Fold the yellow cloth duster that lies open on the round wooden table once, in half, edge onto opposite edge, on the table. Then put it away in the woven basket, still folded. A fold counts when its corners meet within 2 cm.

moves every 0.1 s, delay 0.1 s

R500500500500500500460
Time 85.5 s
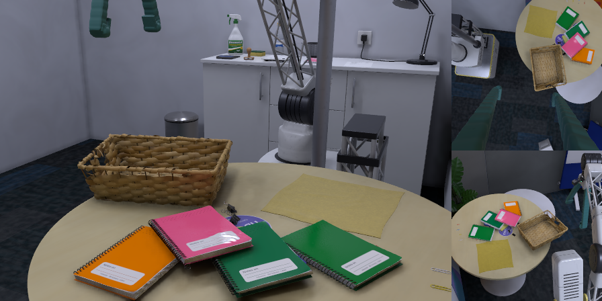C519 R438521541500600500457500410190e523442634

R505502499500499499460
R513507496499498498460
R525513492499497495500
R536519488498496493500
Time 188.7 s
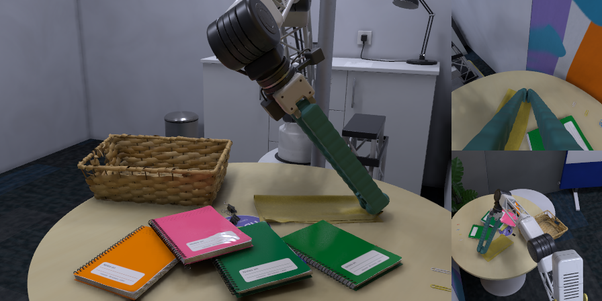C519 R570596453562577514522500402000e539492560

R506504497
R505504498
R503504499
hold
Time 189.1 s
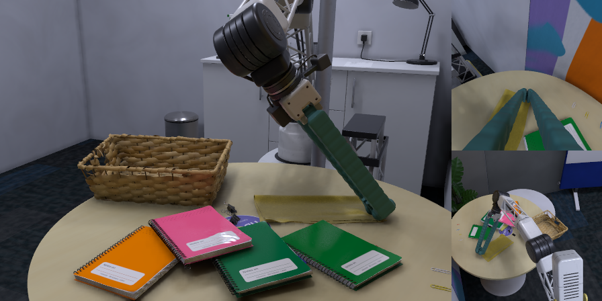C519 R572598451562577514522500402000e540493558

R500502500
hold
hold
R498493500499500500530
R494483501498501500500
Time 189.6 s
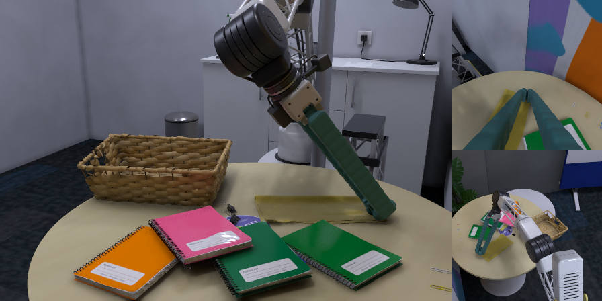C519 R572598451563577514522500402000e540493558

R480473504497503504500
R465471506497504509500
R454480507497505512500
R449493508498505515500
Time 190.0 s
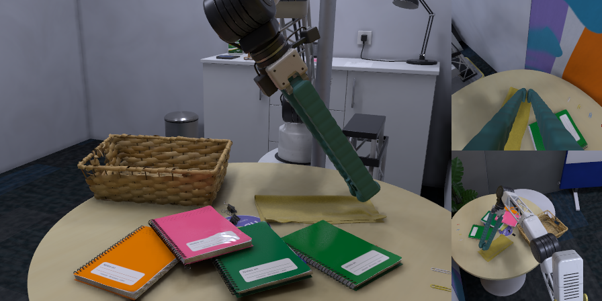C519 R562587453557582508517498402007e539486565

R446499509499505517500
R446500509499505517500
R446503509499505518500
R448506509500505518500
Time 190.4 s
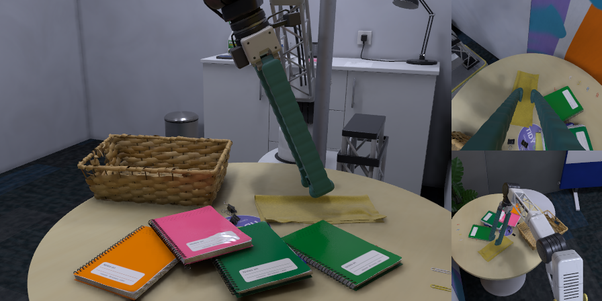C519 R538587457539592503510499400030e538476575

R456513507499504516500
R465521505499503513500
R479520503500502509500
R489516502500501506500
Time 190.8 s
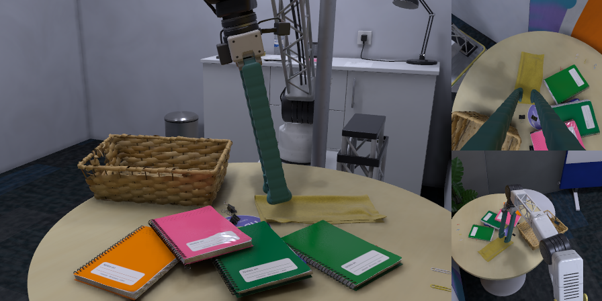C519 R521594460522598501504500400030e539471580

R496509501
hold
hold
hold
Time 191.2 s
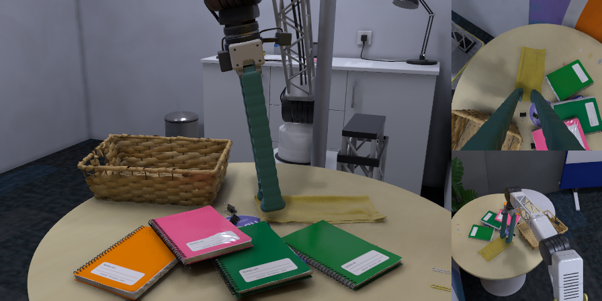C519 R519597461518598501503500400030e540470580

hold
R500502501
R499504501
R499505501
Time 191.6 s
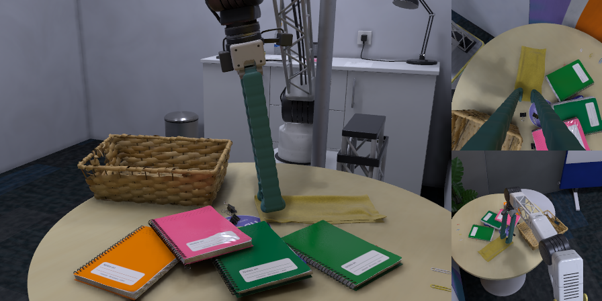C519 R519598461518598501503500400030e540470580

R500505500
R500505500
R500506501
R500500500
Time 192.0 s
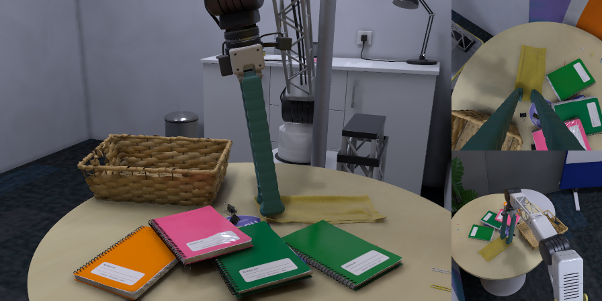C519 R519599461518598501503500400030e540470580

hold
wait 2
R501500501
hold
R500500501
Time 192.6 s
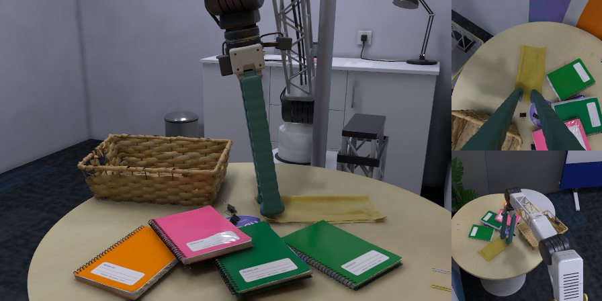C519 R519599461518598501503500400030e540470580

R500501501
R500502501500500500490
R500501500500500500490
R500501500500500500490
hold
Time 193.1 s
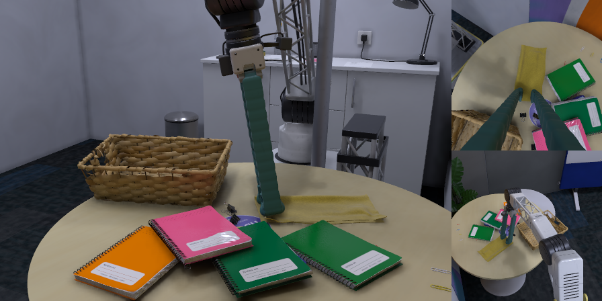C519 R519599461518598500503500400030e540470580

hold
R500501501500500500490
R500501501500500500490
R501501500500500500492
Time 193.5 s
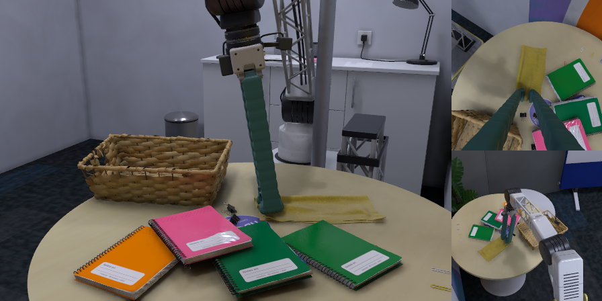C519 R519599461517598500503500400015e540470580

R501501500500500500494
R500501500
hold
hold
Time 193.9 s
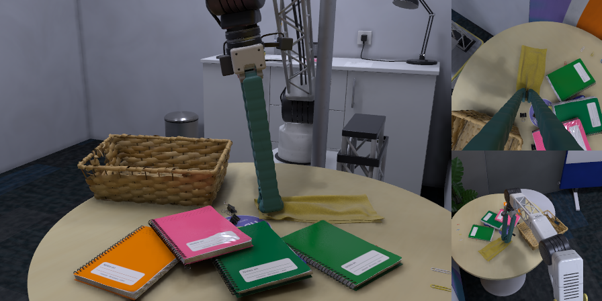C519 R519599461517598500503500400004e540470580

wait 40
R500500500
hold
hold
hold
hold
hold
hold
hold
R500500500500500500504
hold
R500500501500500500495
hold
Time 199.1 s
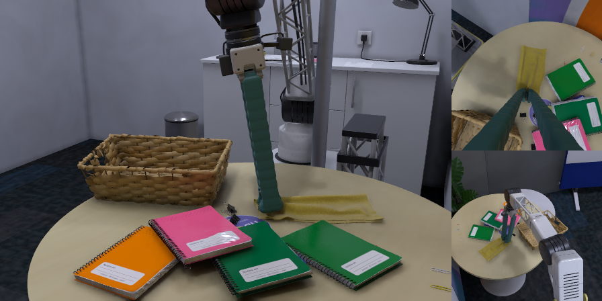C519 R519599461517598500503500400005e540470580

hold
hold
hold
hold
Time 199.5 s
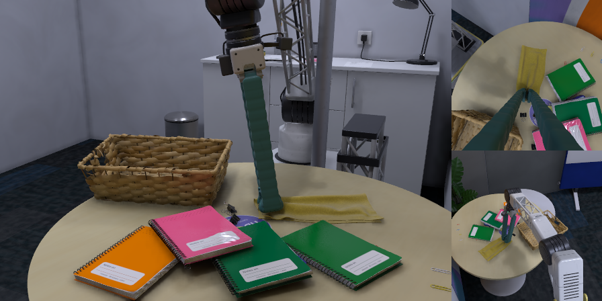C519 R519599461517598500503500400003e540470580

hold
hold
hold
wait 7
R502492500500501500500
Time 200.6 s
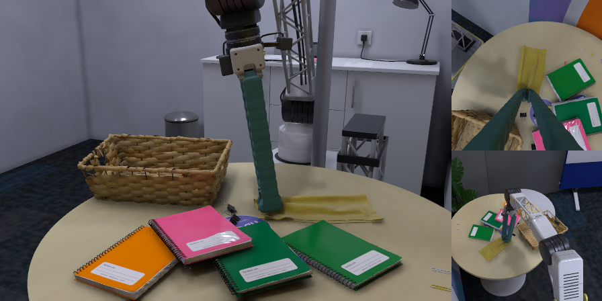C519 R519599461517598500503500400002e540470580

R503483500500502499500
R504469501500503500500
R504459501500503500500
R503452500500504500500
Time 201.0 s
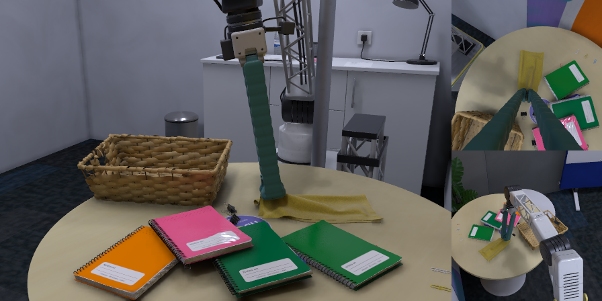C519 R520590461517598500500500400002e541468582

R501453500501504499500
R500453500501504499500
R498454500501504499500
R496454501501504499500
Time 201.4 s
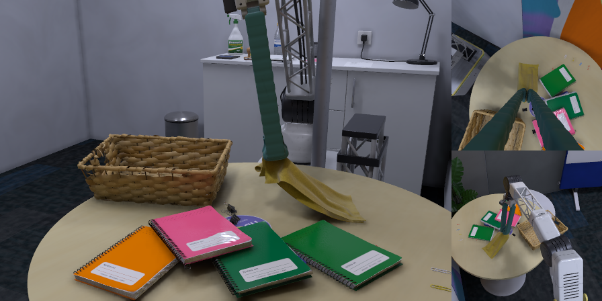C519 R521569461517598499494500400002e542466585

R495455500501503499500
R495458500500503500500
R495465500500503500500
R496474500
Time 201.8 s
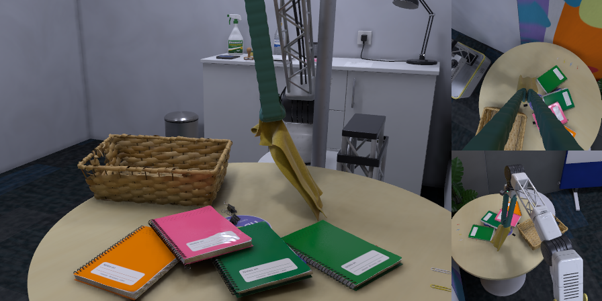C519 R519550461517598498489499401002e541467584

R497484500501501499500
R499492500
hold
hold
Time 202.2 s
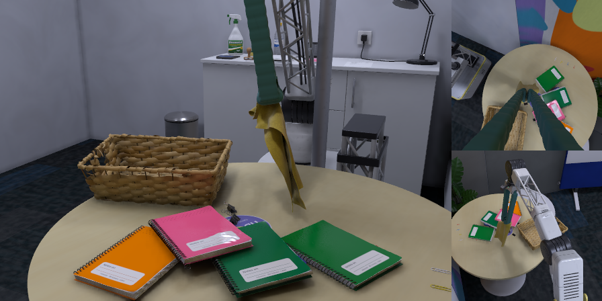C519 R518544461518598498488500401002e539469582

hold
hold
hold
hold
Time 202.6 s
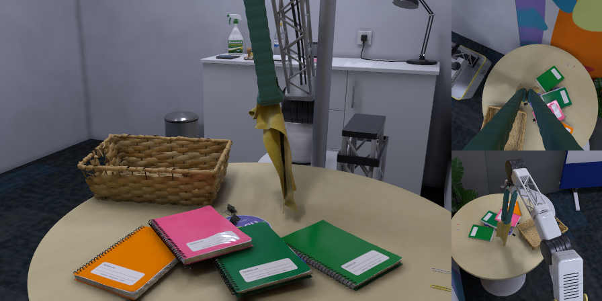C519 R518544461518598498488500401002e539469582

hold
hold
hold
hold
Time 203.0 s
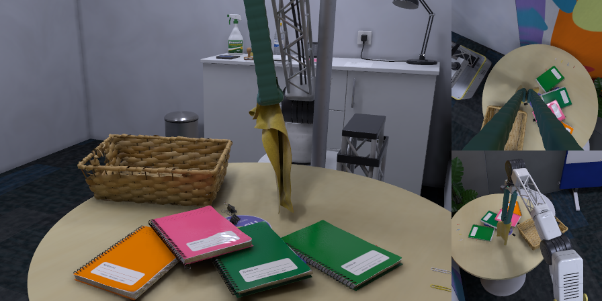C519 R518544461518598498488500401002e539469582

hold
hold
hold
hold
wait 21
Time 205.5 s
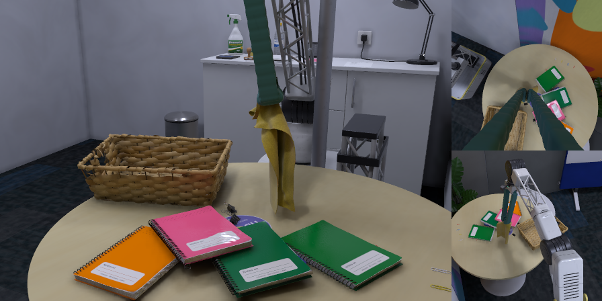C519 R518544461518598498488500401002e539469582

hold
hold
hold
hold
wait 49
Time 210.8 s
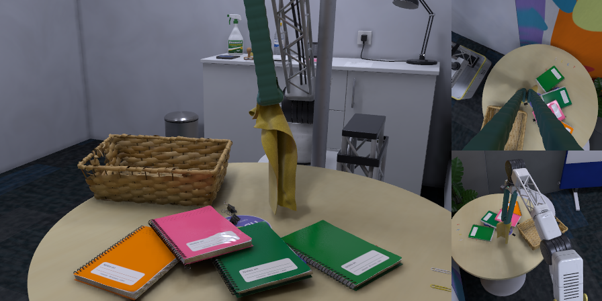C519 R518544461518598498488500401002e539469582

hold
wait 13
R497498508500500501500
R493495517
R487491528500501502500
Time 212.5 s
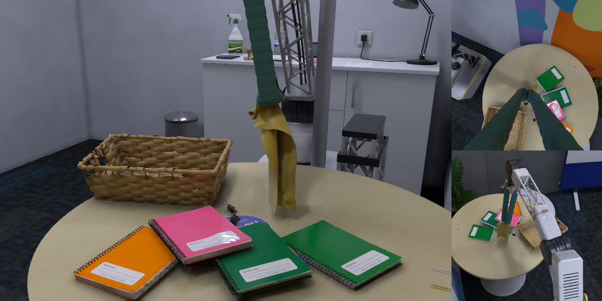C519 R517545462518598498488501401002e539468583

R482490537500501503500
R478491540500501504500
R475494537501501504500
R469501531501501504500
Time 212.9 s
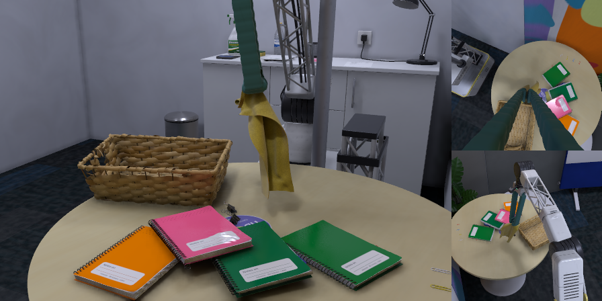C519 R510541476515599497486499401002e540457598

R464508525501501504500
R462513518502501505500
R460517513502501505500
R460520510501501505500
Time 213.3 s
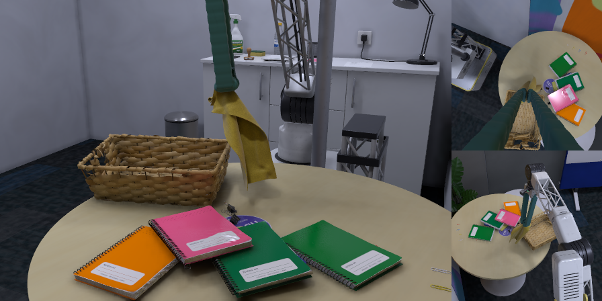C519 R496544487511599498485499401002e537452606

R460520509500501504500
R461521508500501504500
R461522507
R461522506500501504500
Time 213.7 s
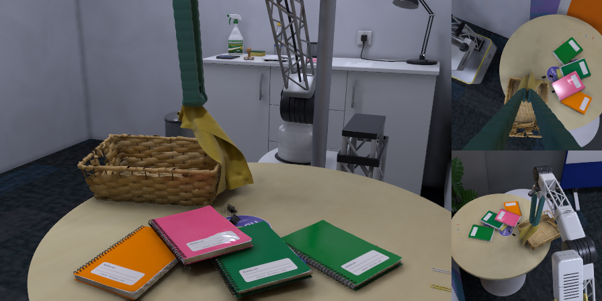C519 R478553492506600499483500401002e531453607

R461522507501501504500
R462523507501500505500
R462525506501500506500
R463525506500501508500
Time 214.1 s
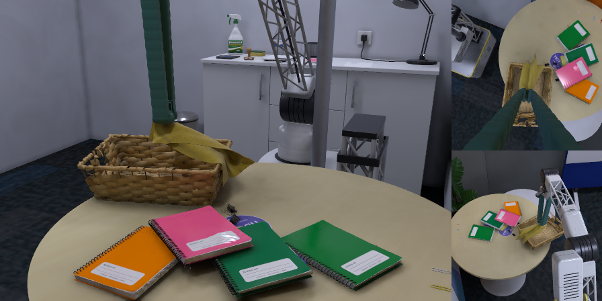C519 R462563495503600500483501402002e524456606

R464526506500500509500
R465528506501500509500
R467529505501500509500
R473526504501500507500
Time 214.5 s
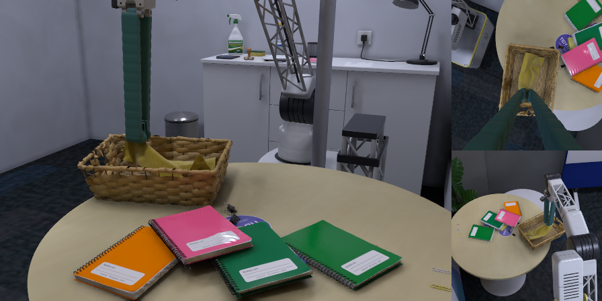C519 R446575498493600501482500402002e521458605

R480520503500500505500
R487515503
R493509502
R497504501
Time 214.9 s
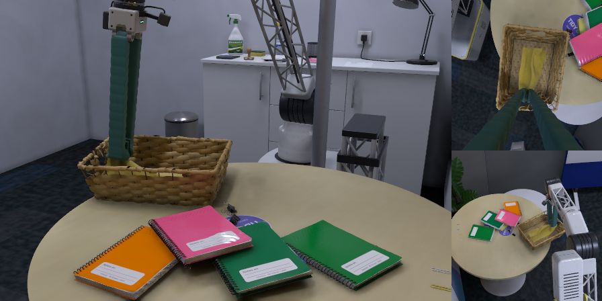C519 R436585499487599503482500402002e519460604

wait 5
R500500500
hold
hold
hold
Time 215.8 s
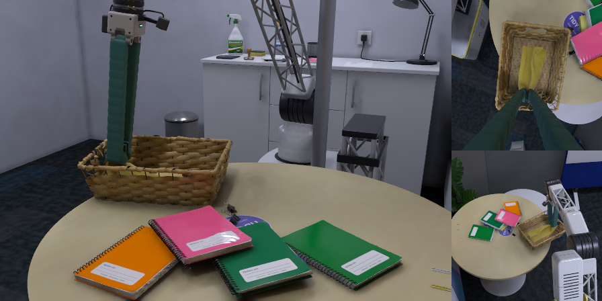C519 R436586499486599502482500402002e519460604

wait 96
R501503501
R501506501
R502509503
R503509505
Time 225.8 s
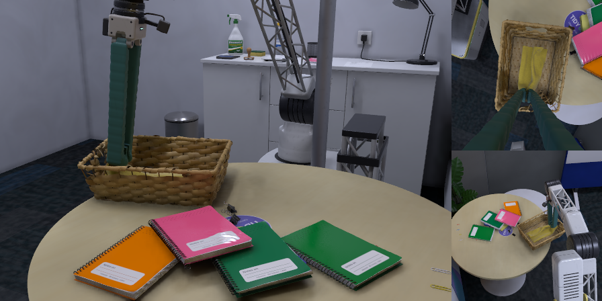C519 R436588500486599503482500402002e519460604

R504509507
R504509508
R504510508
R503510505
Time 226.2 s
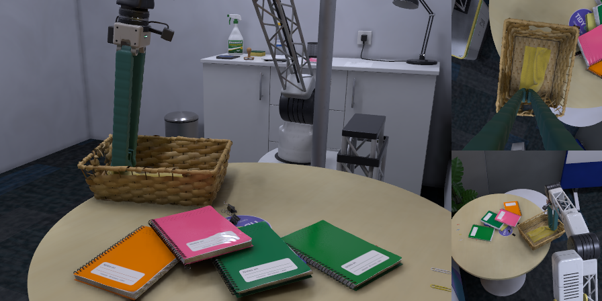C519 R438592502486599502482500402002e520458605

R502508502
R501505499
hold
hold
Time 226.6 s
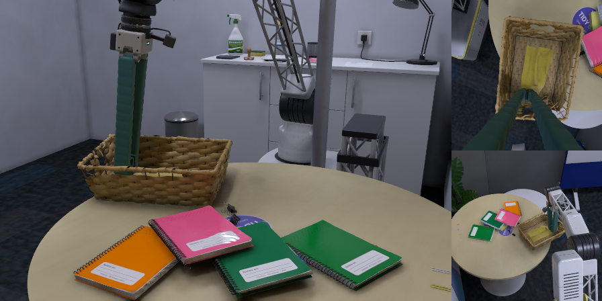C519 R438595503486599503482500402002e520458606

hold
hold
R500500500500500500526
hold
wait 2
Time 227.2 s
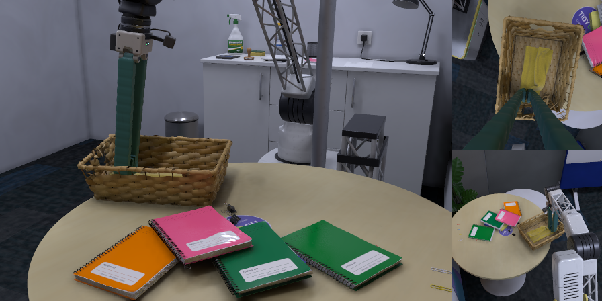C519 R438595503486599503482500402003e520458605

hold
hold
hold
hold
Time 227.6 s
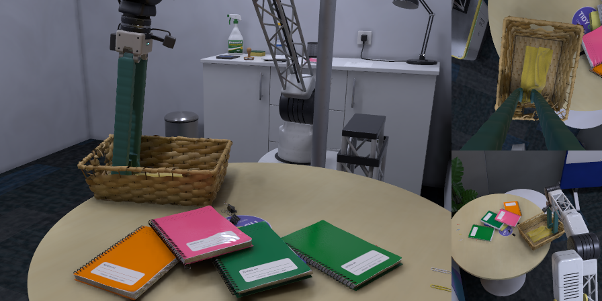C519 R438595503486599502482500402028e520458605

R500496500
R500488500
R502477499
R506466497500500499500
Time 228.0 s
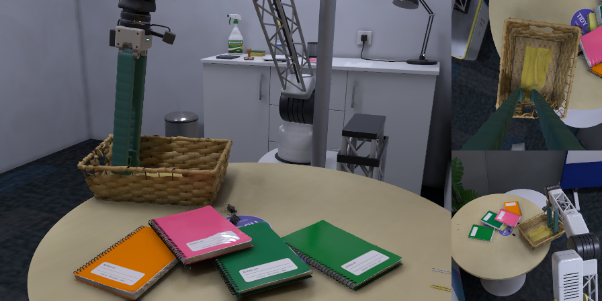C519 R438592503486599502482500402028e520458606

R514463492500500498500
R523469485500500496500
R529478481499500495500
R529486481499500494500
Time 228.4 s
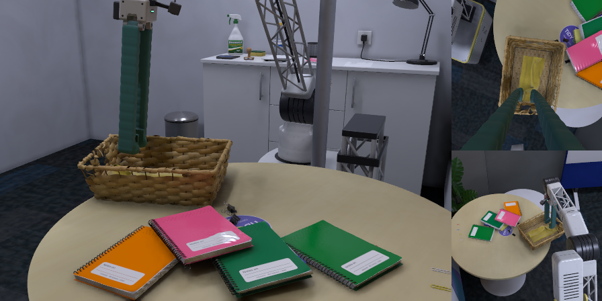C519 R445578498490599502482500402028e523457606

R526490483499500495500
R518495488500500496500
R511496494
R504499498
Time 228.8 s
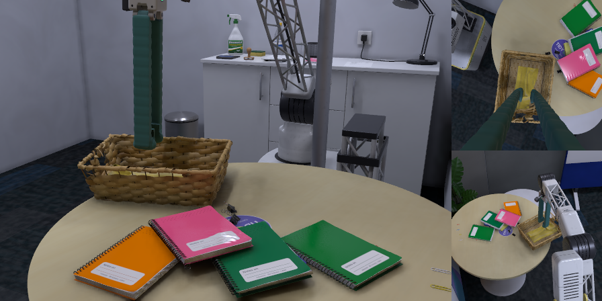C519 R455574491495600501482500402028e524459602

hold
hold
hold
R509501500501500499500
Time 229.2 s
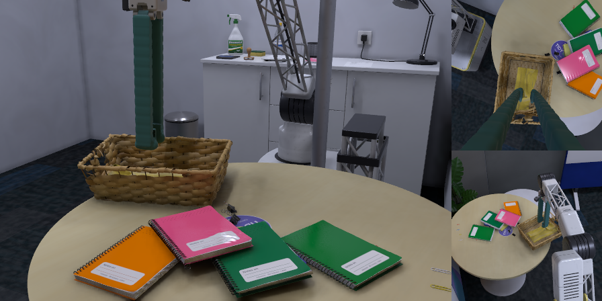C519 R455574491496600501482500402028e524459601

R521503499504500498500
R537507497507500497500
R547511496509501496500
R544517497508501496500
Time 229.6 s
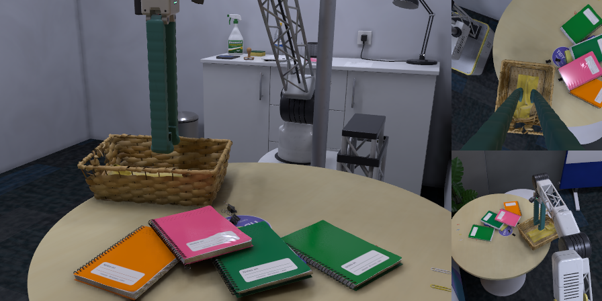C519 R467576490499600507482507402028e526461597

R535522498507500496500
R523519499505500497500
R512515499503500497500
R504507500501500498500
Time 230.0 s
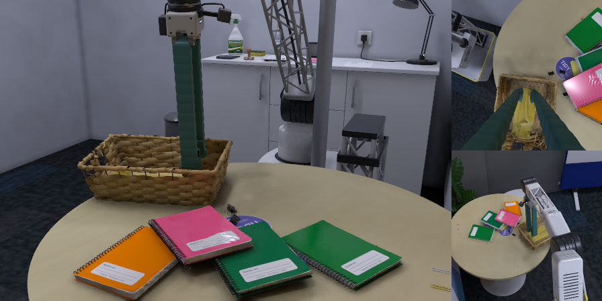C519 R480585488502599516482517403028e530466589

hold
hold
hold
R501508504
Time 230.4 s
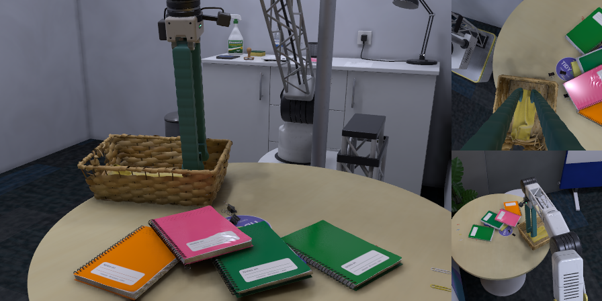C519 R480586488504599517482517403028e529468587

R502516508
R501517506
R501513502
R500510496
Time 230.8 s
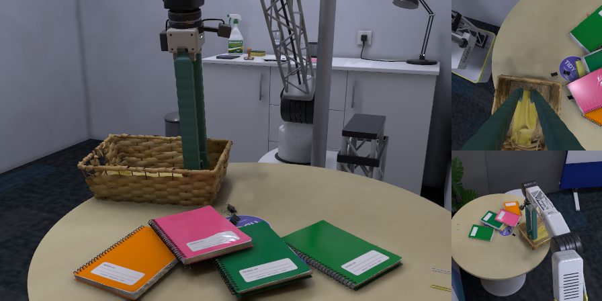C519 R481592490504598517482517403028e529467588

R499507491
R498505489
R499505489
R499504490
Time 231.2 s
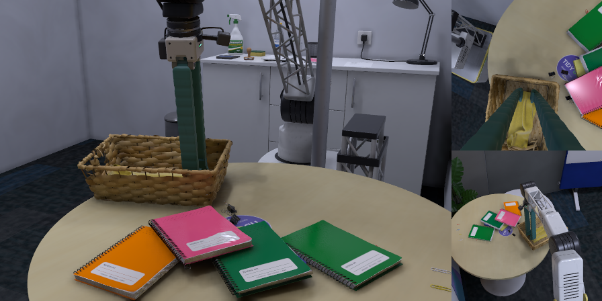C519 R480595487504598517482517403028e528470585

R499503492
R499503496
R500504499
hold
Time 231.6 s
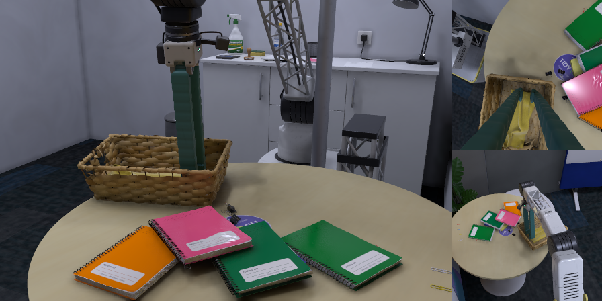C519 R480597484504598517482517403028e527473582

hold
hold
hold
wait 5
R500492500
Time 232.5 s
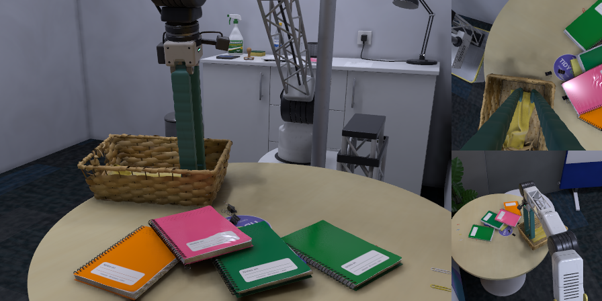C519 R480597484504599516482517403028e527472583

R499481500
R492467502499500501500
R484458503497500501500
R478459504494500501500
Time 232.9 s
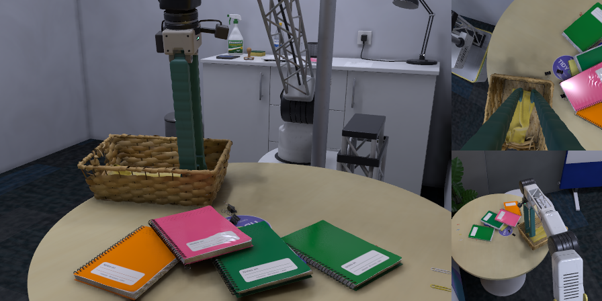C519 R479589484503599516482516403028e528471584

R475469505494500501500
R480478504495500501500
R487486502497500501500
R493493501
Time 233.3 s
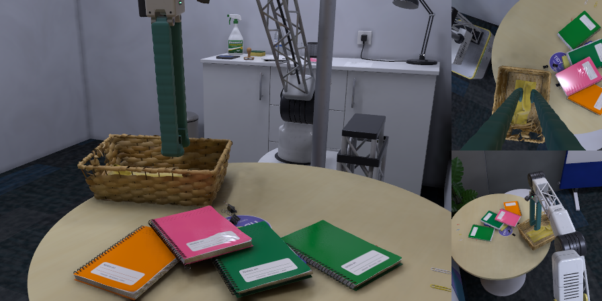C519 R469575486502600508482508402028e525465592

hold
hold
hold
R505503506501501500500
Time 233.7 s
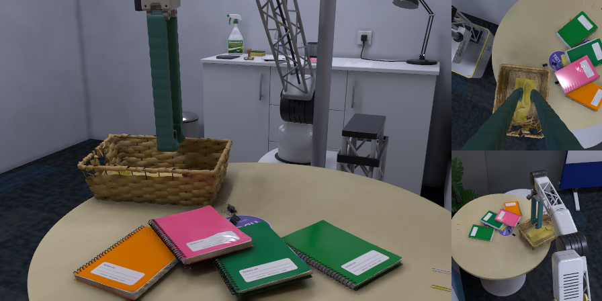C519 R467574486502600507482507402028e525465593

R511507512503501500500
R517512520505502500500
R522517526507502499500
R522522527508503499500
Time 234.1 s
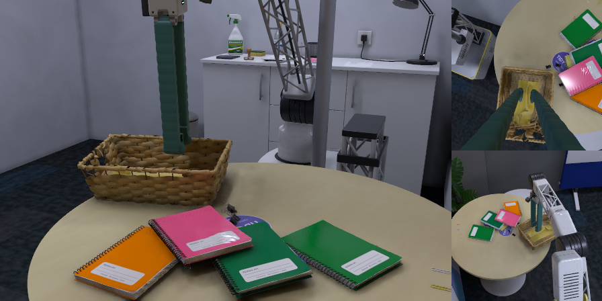C519 R472577490502599511480511403028e527463594

R519528523507502499500
R513531515505501499500
R507529508
R502524503501501500500
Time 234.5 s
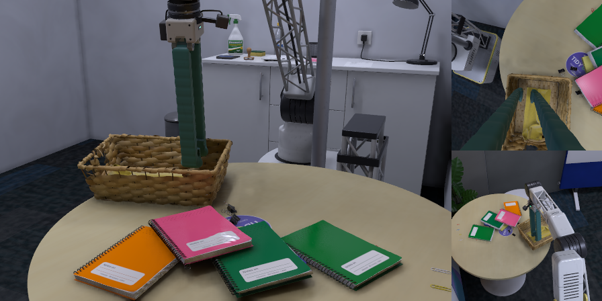C519 R480588500503598519478520404028e530462594

R500515501
R499506496
R499501493
R499500491
